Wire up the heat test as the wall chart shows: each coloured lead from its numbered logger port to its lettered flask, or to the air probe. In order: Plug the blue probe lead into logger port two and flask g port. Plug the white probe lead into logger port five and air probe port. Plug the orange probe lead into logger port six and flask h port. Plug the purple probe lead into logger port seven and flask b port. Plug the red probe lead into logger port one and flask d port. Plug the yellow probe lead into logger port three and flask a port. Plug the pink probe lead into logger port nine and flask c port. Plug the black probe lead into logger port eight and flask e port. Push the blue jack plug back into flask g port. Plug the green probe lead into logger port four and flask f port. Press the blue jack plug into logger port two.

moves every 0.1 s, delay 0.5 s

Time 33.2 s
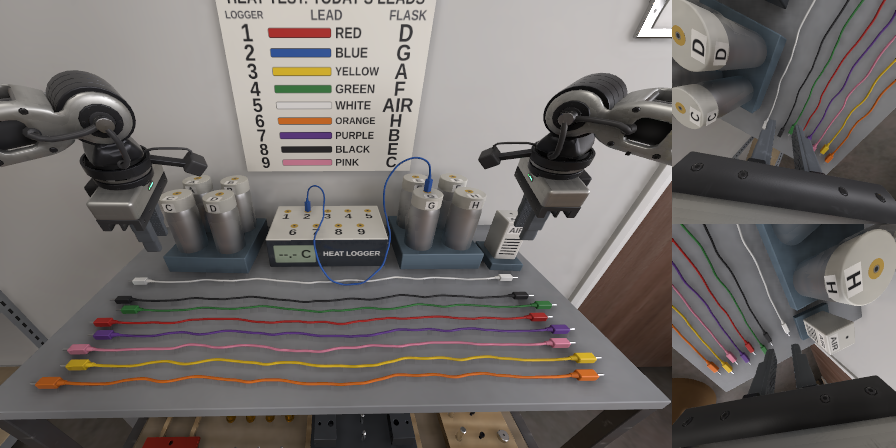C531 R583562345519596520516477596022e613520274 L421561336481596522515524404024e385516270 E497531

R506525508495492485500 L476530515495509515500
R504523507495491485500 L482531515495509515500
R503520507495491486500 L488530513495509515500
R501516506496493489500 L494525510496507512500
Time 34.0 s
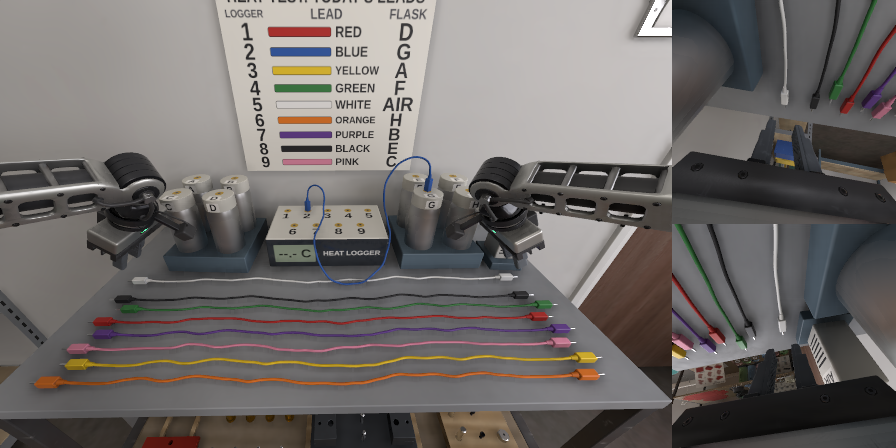C531 R590583351556582514483495598022e603523286 L394581347445582516480506402024e388521276 E497531

hold
hold
hold
hold
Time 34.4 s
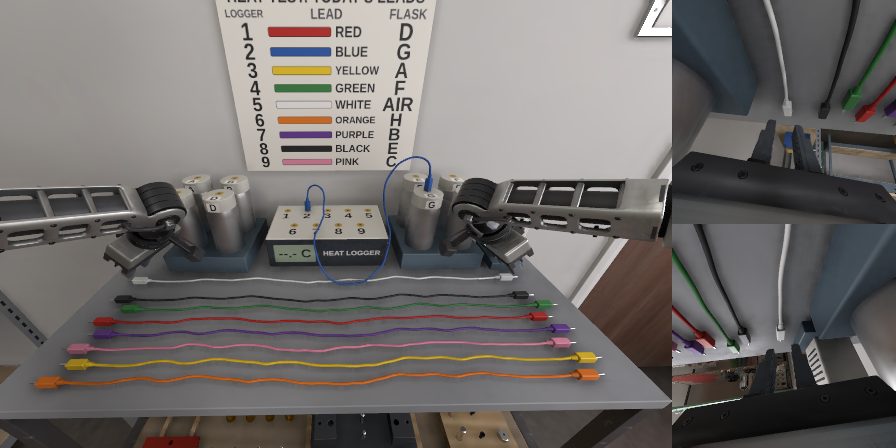C531 R591588353562577515477500597022e599525290 L393588349438576517473500404024e392525280 E497531

hold
L500501500
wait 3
R498507500 L500506499
R497514500500501500500 L500513499
R498517500 L500516500
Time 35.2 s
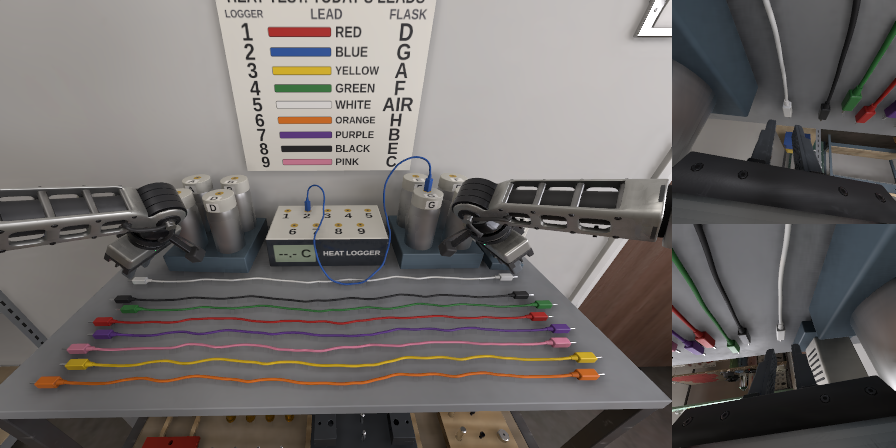C531 R591587353562577515477500597022e599525290 L393588349438577517473500404024e392525280 E497531

R499515500 L501513501
R500510500 L501509500
R500505500 L500504500
hold
hold
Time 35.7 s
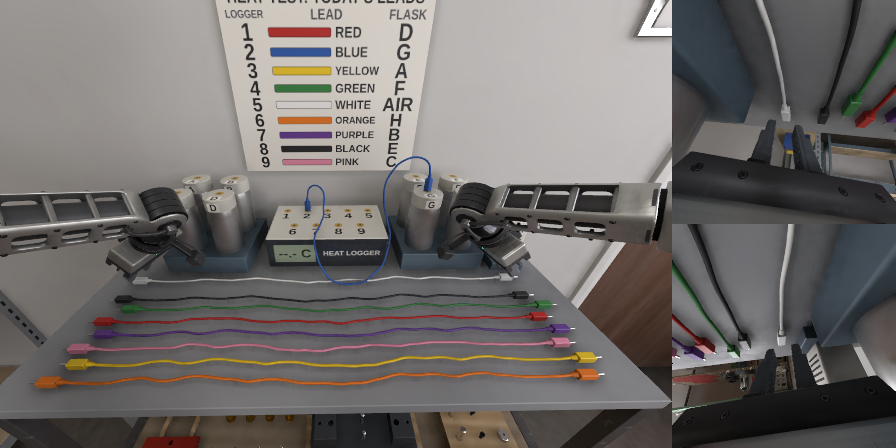C531 R590589353562577515477500597022e598527290 L393589349438577517473500404024e392526281 E497531

R500500500500500500478 L500500500500500500476
hold
hold
L500501500
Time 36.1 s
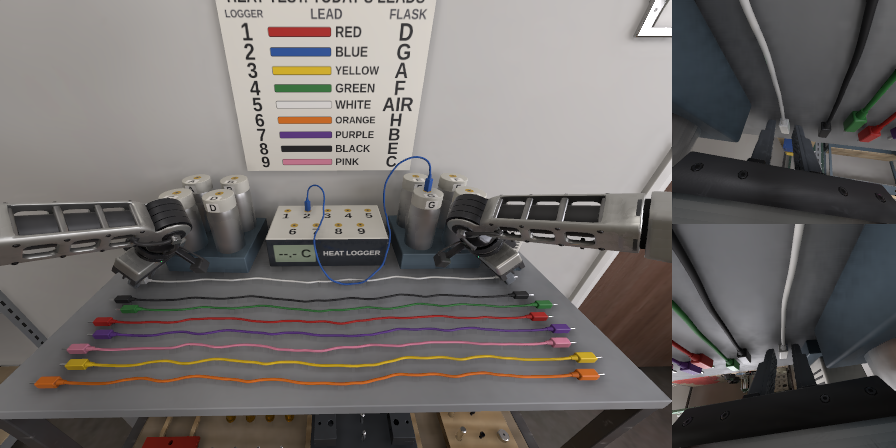C531 R590595353563577514477500597022e598529291 L393594349438576517473500404024e393528281 E497531

L500500499
R499497499501501501500 L502493498500499499500
R499493498501502502500 L504485495501498497500
R500487497503504506500 L511473493503496493500
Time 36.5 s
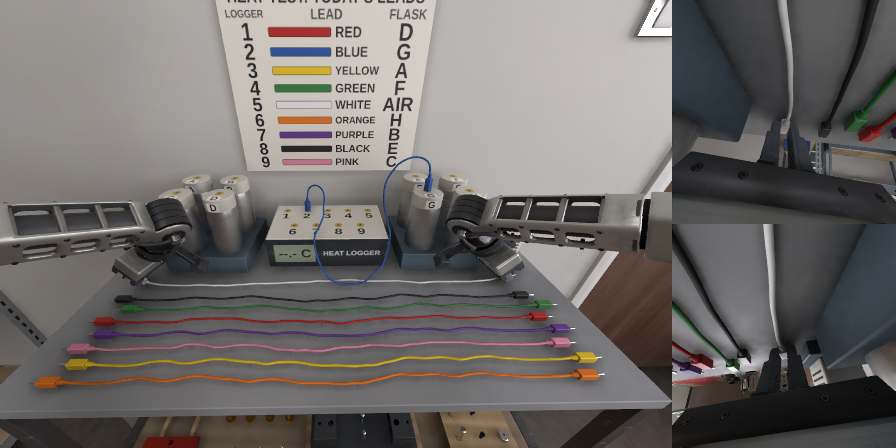C531 R590595353563577514477500597011e598529291 L393594349438576518473500404011e393528281 E497531

R501484497504506510500 L518466491504493490500
R504480496505507513500 L528464489505491488500
R506478496505507514500 L536466489506490486500
R510478496505508514500 L541470489506490486500e502487499
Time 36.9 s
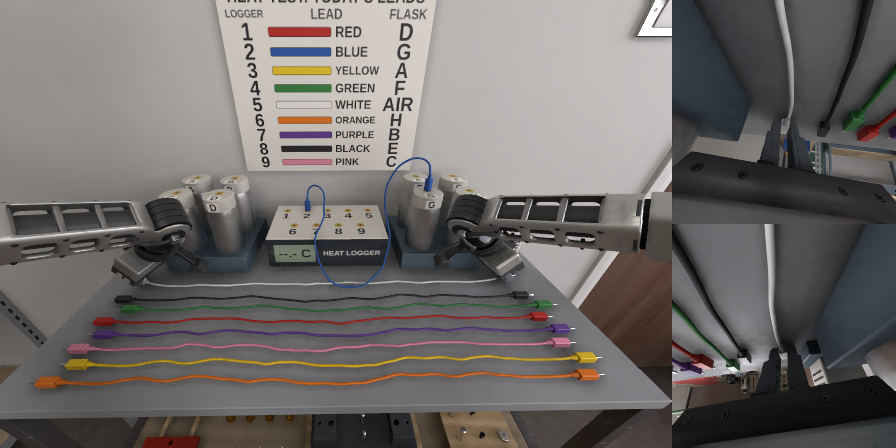C531 R590595352562577514478500598011e598528291 L394593349438577517474500404011e393527281 E497531

R513479496504508513500 L544475491505491486500e505488502
R516480497505508513500 L547480492505491486500e507490504
R518481498505508514500 L548484491506490486500
R519483499505508514500 L549486492506490485500
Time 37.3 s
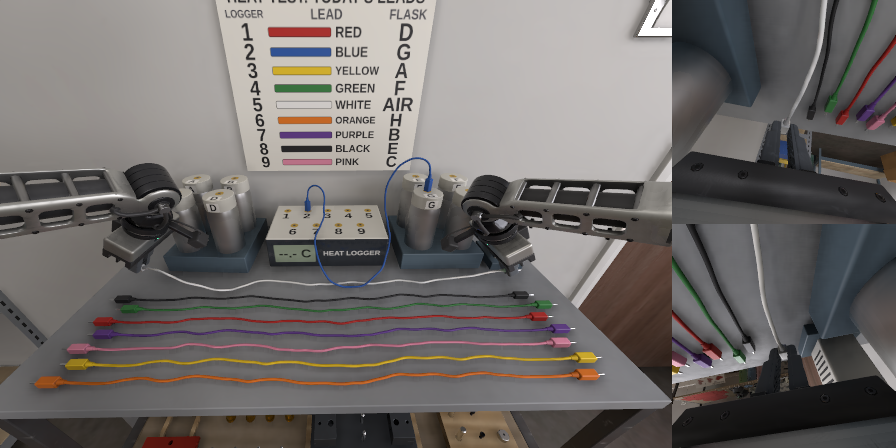C531 R590589351555582514485493599011e603526286 L399582346446582517481508402011e390522277 E497531

R520485500505508513500 L549488493506491485500
R521486501505508513500 L549490496505491486500
R522485501505508513500 L549490499505491486500
R521485502505508513500 L550490503506491486500
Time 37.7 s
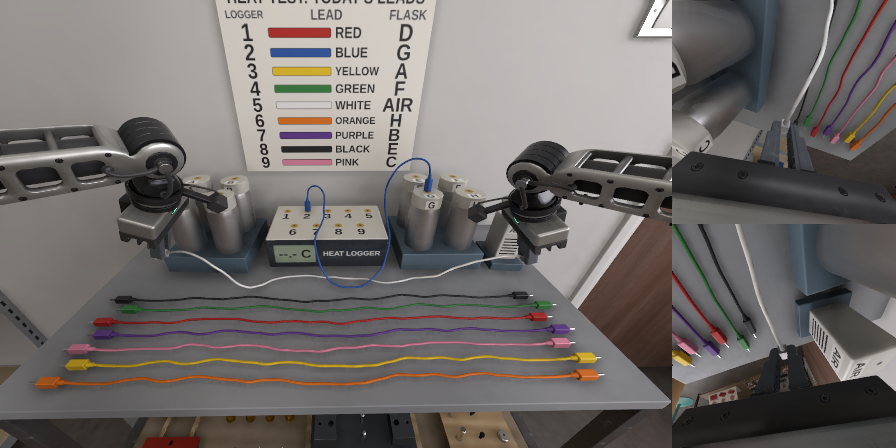C531 R596579349536592515501483599011e611524278 L420569341464591518500520402011e392517278 E497531

R519485504506508513500 L549489506506491486500
R514483507505508514500 L549491510506491485500e519496512
R508482510505508514500 L548493515506491485500
R499483513505508513500 L545494521506491486500
